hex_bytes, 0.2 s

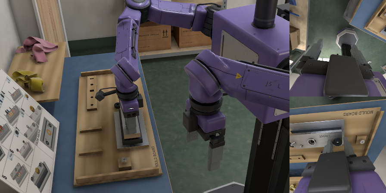R -85 743 903, 0 100 0, 24 0 -97, 38. L 107 568 593, 0 100 0, -35 0 94, 94. Base. Camera 837, -3 57 82, 100 5 0

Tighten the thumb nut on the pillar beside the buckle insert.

8008008008018032F0993800800800800800800000800800800
